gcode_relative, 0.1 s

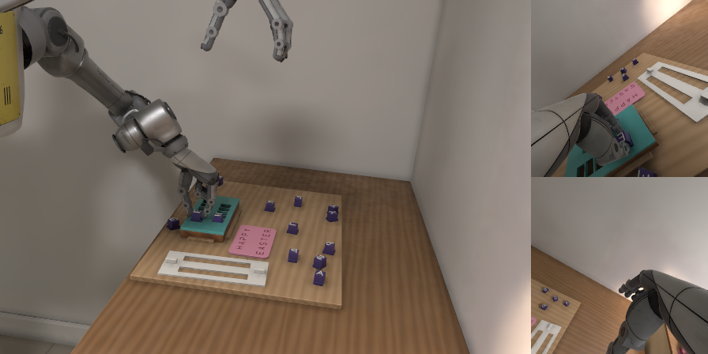R 630 6 1322, 0 0 -100, 100 0 0, 104, tips 9 -10 133, 25 112 135, 7 113 135, -11 113 131. L 464 272 900, 0 0 -100, -99 -15 0, 7, tips 16 -34 135, 17 -65 136, 7 -49 67, -11 -47 60. Base. Camera 901 -885 1431, -22 92 -33, 96 27 9

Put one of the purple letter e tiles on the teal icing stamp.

T2 G91 G1 X-0.2 Y-0.3 Z-0.8 A0.0 B0.0 C0.0 S0.0
